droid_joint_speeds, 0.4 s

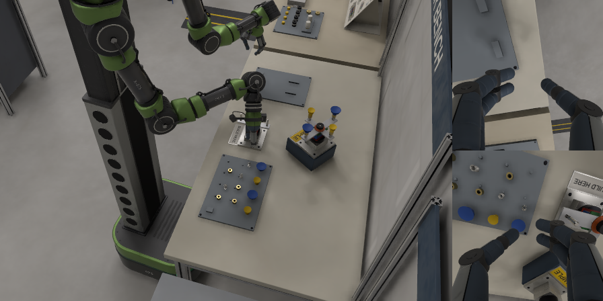R joints -45 10 90 -40 -111 -79, 423 32 156, 0 0 -100, -40 91 0, 23, tips 0 -21 146, 12 19 147, -12 19 147. L joints 59 8 86 -39 -105 -78, 237 608 121, -1 0 -100, -97 22 1, 36, tips 0 27 145, 12 -26 147, -12 -26 146. Torso joints 841. Base. Camera 709 -1020 1374, -22 61 -76, 94 35 1

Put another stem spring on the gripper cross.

[0.06, 0.10, -0.57, 0.19, 0.16, 0.59, 0.82, 0.000, 0.000, 0.000, 0.000, 0.000, 0.000, 0.000, 0.000, 0.000, 0.00, 0.00, 0.01, 0.00, 0.00, 0.00, 0.72, 0.000, 0.000, 0.000, 0.000, 0.000, 0.000, 0.000, 0.000, 0.000, 0.000, 0.000, 0.000, 0.000]
